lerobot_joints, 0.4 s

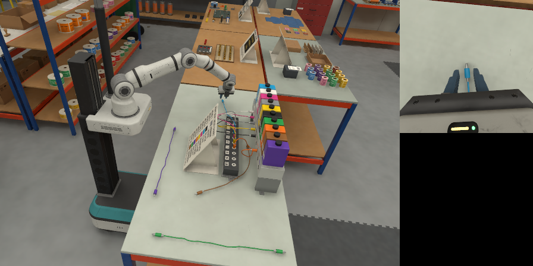R joints -31 67 60 38 51 -97, 633 472 51, -12 48 -87, 97 24 0, 30. Torso joints 604. Base. Camera 599 -1275 1066, -5 78 -62, 99 12 7
{"j1.pos": -31.3, "j2.pos": 67.0, "j3.pos": 59.6, "j4.pos": 37.9, "j5.pos": 50.7, "j6.pos": -96.7, "grip.pos": 28, "t1.pos": 603.7, "forward.pos": 0.0, "left.pos": 0.0, "turn_left.pos": 0.0}

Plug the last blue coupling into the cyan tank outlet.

{"j1.pos": -31.3, "j2.pos": 67.6, "j3.pos": 59.3, "j4.pos": 38.0, "j5.pos": 50.5, "j6.pos": -96.8, "grip.pos": 28, "t1.pos": 603.7, "forward.pos": 0.1, "left.pos": 0.0, "turn_left.pos": 0.0}
